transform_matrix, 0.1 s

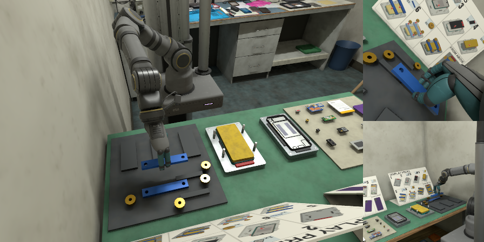R 553 -148 877, 0 0 -100, 100 -1 0, 19, tips 13 24 104, 18 56 105, 3 56 105. Base. Camera 921 -167 1337, -74 14 -66, 22 97 -4
matrix: 0.014 1.000 0.001 0.553 1.000 -0.014 -0.004 -0.148 -0.004 0.001 -1.000 0.877; gripper: 0.019; thumb: 0.013 0.024 0.104; index: 0.018 0.056 0.105; middle: 0.003 0.056 0.105
base: 0.000 0.000 0.000

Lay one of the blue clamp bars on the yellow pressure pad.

matrix: 0.005 1.000 0.001 0.550 1.000 -0.005 -0.004 -0.084 -0.004 0.001 -1.000 0.881; gripper: 0.004; thumb: 0.015 0.042 0.099; index: 0.017 0.045 0.102; middle: 0.003 0.049 0.103
